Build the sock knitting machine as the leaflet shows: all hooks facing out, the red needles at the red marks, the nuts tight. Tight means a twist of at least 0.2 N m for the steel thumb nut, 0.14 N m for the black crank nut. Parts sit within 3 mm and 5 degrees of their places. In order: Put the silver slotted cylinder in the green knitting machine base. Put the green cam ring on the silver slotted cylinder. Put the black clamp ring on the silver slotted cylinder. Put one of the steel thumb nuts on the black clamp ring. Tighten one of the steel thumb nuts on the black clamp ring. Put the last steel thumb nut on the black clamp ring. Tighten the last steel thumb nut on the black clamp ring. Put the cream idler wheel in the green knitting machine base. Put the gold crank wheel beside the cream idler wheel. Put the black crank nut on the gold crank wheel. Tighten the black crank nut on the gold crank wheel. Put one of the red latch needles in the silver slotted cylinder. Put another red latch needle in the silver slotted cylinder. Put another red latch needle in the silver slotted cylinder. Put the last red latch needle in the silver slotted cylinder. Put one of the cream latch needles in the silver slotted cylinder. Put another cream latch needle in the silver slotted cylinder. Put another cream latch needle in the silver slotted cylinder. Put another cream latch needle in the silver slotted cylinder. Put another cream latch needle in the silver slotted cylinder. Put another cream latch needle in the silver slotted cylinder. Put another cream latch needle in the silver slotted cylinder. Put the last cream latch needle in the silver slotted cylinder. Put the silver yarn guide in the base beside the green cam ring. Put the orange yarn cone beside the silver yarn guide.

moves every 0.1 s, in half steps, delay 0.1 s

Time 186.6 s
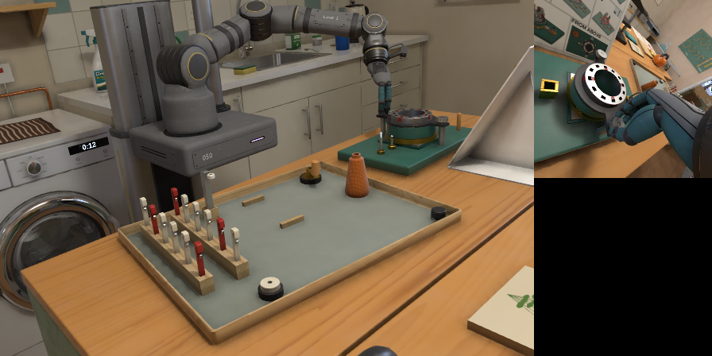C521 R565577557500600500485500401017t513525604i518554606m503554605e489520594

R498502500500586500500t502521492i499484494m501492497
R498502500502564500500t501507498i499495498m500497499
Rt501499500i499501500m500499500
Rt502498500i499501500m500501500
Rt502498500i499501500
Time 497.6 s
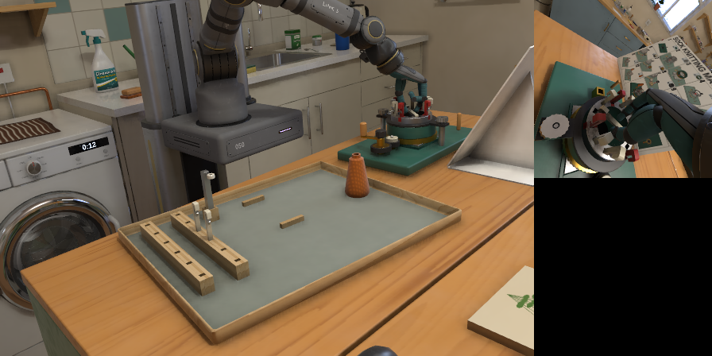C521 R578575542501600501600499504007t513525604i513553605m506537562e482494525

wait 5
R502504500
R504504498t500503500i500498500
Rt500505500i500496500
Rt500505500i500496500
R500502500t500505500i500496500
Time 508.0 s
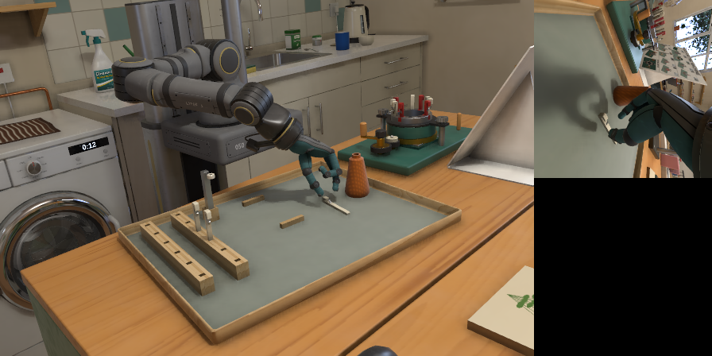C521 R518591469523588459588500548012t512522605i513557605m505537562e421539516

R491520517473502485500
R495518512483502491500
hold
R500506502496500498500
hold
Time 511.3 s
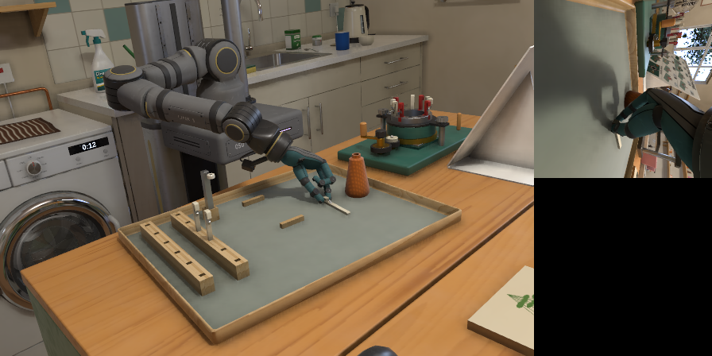C521 R517597472532577445587500550000t512531605i513549606m505536563e414544522

hold
Rt501510497m500500497
hold
Rm500500497
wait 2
Rm500500497
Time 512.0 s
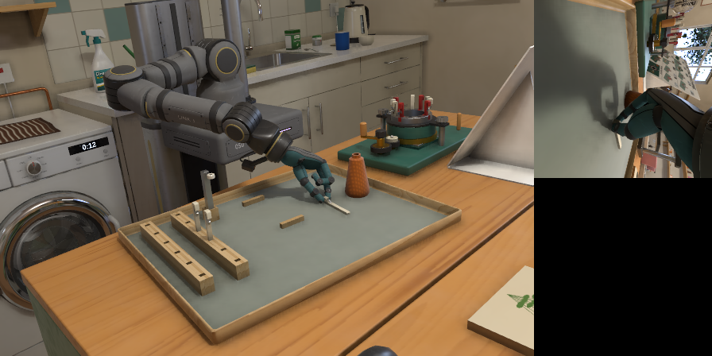C521 R517597472532577445587500550000t513532604i513548605m505537557e414544522

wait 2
R502484498m500501498
R502464498
R504438500506500502500
R506418504514500503500
R515396513526502507500
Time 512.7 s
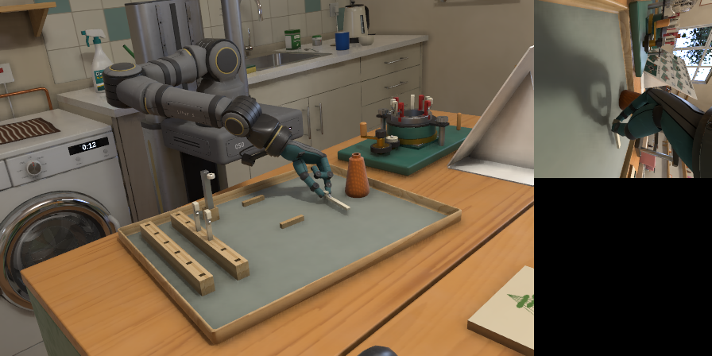C521 R517593472532578445587500549000t513532604i513548605m505538553e414542522

R525382521539504510500
R536380530545506511500e542440470
R544388536549506513500
R555400543549506513500
R561412549551506513500
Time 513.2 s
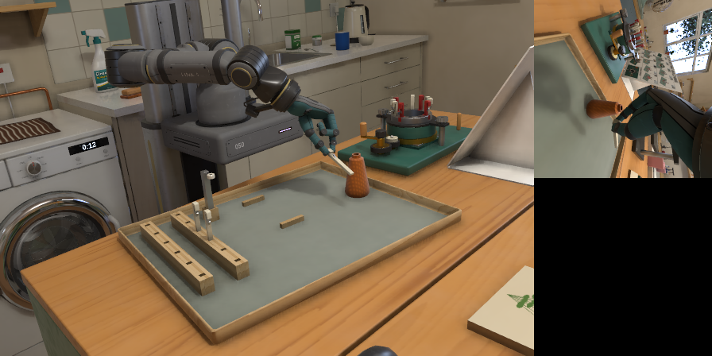C521 R521572476525590464588493546000t513532604i513548605m505538553e420530517

R565424552551508513500
R565436556551508515500
R569448558549508517500
R573458558549508517500
R575468558547508517500
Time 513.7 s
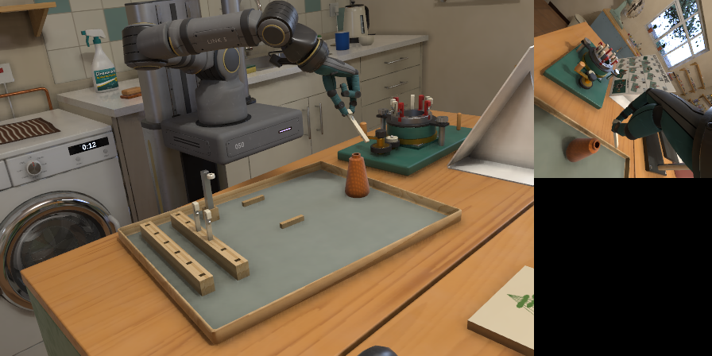C521 R533557487515599496592487538000t513532604i513548605m505538553e433521511

R575476558549508517500e585494477
R576484562547508517500e585502479
R578492564547508519500
R578500566547508519500
R580504566547508519500
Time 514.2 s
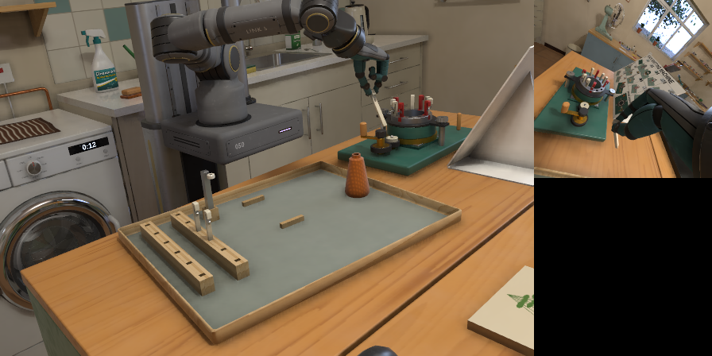C521 R548552500504596527595488529000t513532604i513548605m505538553e450519506

R582506567547506521500
R586508569547506521500
R590510577547506521500
R595512583545506521500e601534510
R595514587543506522500e601538516
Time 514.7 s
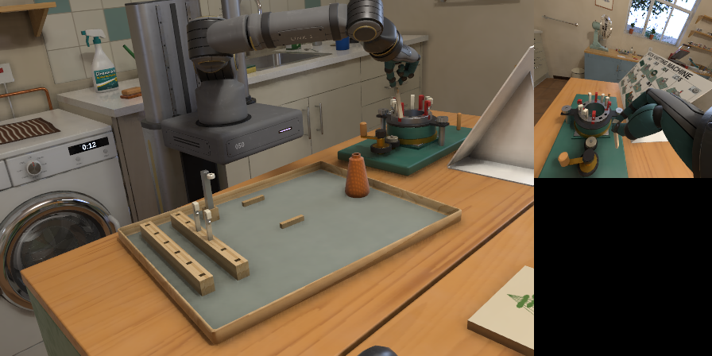C521 R564552514493582557597493522000t513532604i513548605m505538553e469522505

R589518583537506520500
R568524566527504515500
R547528545519502509500
R525522525
hold
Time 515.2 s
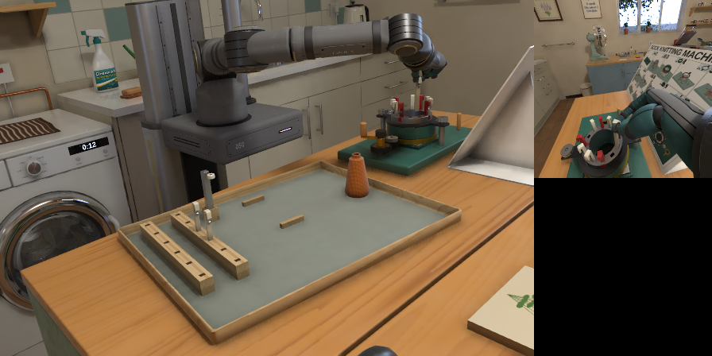C521 R579555529486565574598500518000t513532604i513548605m505538553e485528508

hold
R500504500500502500500
R500502500
hold
hold
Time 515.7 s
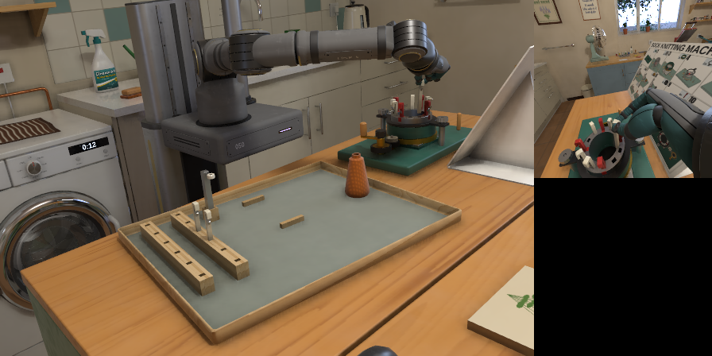C521 R581556530486564576598500518000t513532604i513548605m505538553e487529509

Rt502510497
hold
hold
R498504500498500498500
R496506500494502498500
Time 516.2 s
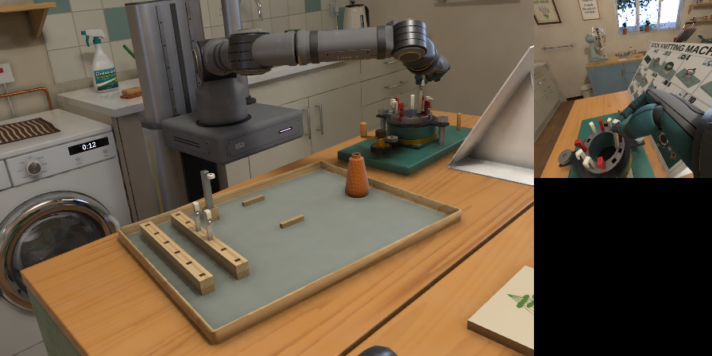C521 R581556530486564576598500517000t513532605i513548605m505538553e487529509

R494506500492504496500
R494506498490506497500
hold
hold
hold
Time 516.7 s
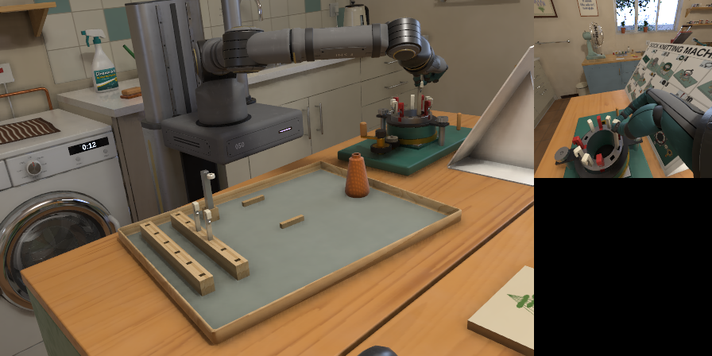C521 R580557530490568573599499515000t513532605i513548605m505538553e484528508

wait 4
R498504500500496498500
R500504500500494498500
R500504500
R500504498500496498500
R498506498
